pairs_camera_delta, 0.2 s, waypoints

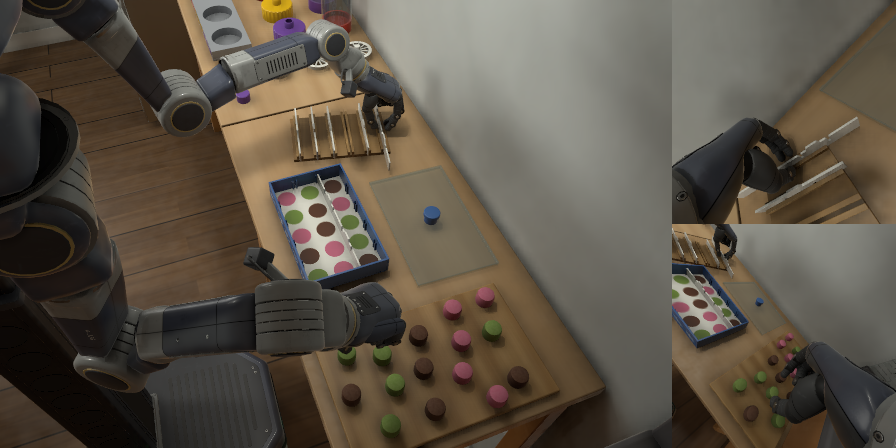R 33 151 753, 0 61 79, 77 -50 39, 18, tips 15 24 124, 15 70 125, 6 43 74, -10 40 66, -21 39 60. L 99 -220 1209, 0 61 79, -99 10 -7, 13, tips 15 -33 124, 24 -61 126, 7 -61 125, -10 -40 66, -22 -39 59. Base. Camera 852, 0 -61 -79

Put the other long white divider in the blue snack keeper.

R: position x=+1 y=+0 z=+0 grip=-1 thumb thumb_x=+0 thumb_y=+0 thumb_z=+0 index index_x=+1 index_y=+0 index_z=+0 middle middle_x=+0 middle_y=+0 middle_z=-1 ring ring_x=+0 ring_y=+0 ring_z=+0 little little_x=+1 little_y=+0 little_z=-1 | L: position x=+0 y=+1 z=+0 rotation rx=-0.1 ry=-0.5 rz=-0.2 grip=-11 thumb thumb_x=+0 thumb_y=-5 thumb_z=+0 index index_x=+0 index_y=+6 index_z=+0 middle middle_x=+0 middle_y=+5 middle_z=+0 ring ring_x=+0 ring_y=+0 ring_z=+0 little little_x=+0 little_y=+0 little_z=+0 | base forward=+0 left=+0 turn_left=+0.0
